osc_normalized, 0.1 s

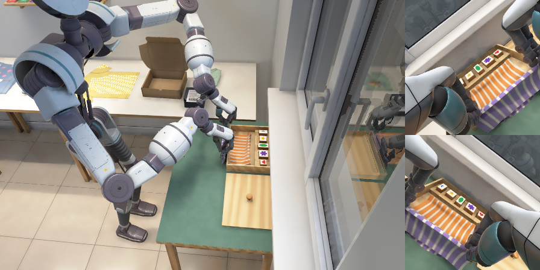R 632 13 112, 0 -1 -100, 98 18 0, 0, tips 19 45 154, 30 60 154, 4 58 153. L 613 196 109, 0 1 -100, -100 3 0, 0, tips 22 -47 151, 30 -55 152, 7 -58 153. Camera 837 -1026 1270, -20 68 -71, 97 23 -5

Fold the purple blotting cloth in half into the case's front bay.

[0.038, 0.006, -0.015, 0.000, 0.000, 0.000, 0.99, 0.000, 0.000, 0.000, 0.000, 0.000, 0.000, 0.000, 0.000, 0.000, 0.043, 0.003, -0.017, 0.000, 0.000, 0.000, 1.00, 0.000, 0.000, 0.000, 0.000, 0.000, 0.000, 0.000, 0.000, 0.000]
